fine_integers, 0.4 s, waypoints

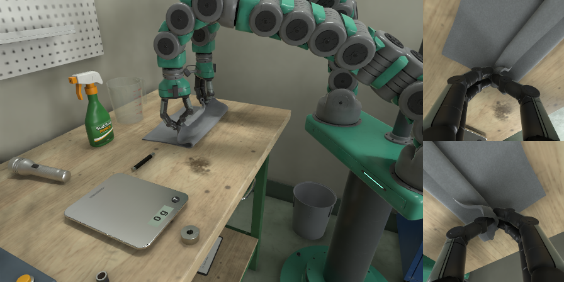R 574 -288 54, 0 0 -100, 34 -94 0, 0, tips 0 -6 142, 12 7 145, -12 8 145. L 698 -92 58, -1 -1 -100, -100 -1 1, 0, tips 0 5 141, 12 -8 145, -12 -10 145. Camera 749 706 422, -17 -86 -48, -98 20 -1
57449,-28810,5436,30906,5442,-56,0,0,-636,14170,1152,686,14463,-1151,812,14500,69829,-9227,5788,22265,-22021,-31,0,0,460,14104,1151,-789,14458,-1152,-959,14489

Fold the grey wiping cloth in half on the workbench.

58972,-29973,4539,31225,2812,33,0,0,1431,12944,1151,-1155,13510,-1151,-1149,13480,71368,-10215,4680,24139,-20127,90,0,0,-1455,12953,1152,947,13539,-1151,1040,13478
